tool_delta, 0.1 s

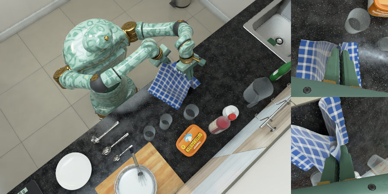R 118 1058 583, 51 85 13, 63 -48 61, 4. L 229 1022 470, 27 90 -34, -77 -1 -63, 4. Camera 1280, -1 94 33, 100 1 0

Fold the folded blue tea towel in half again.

R492525472494499501497 L517493466501501500501
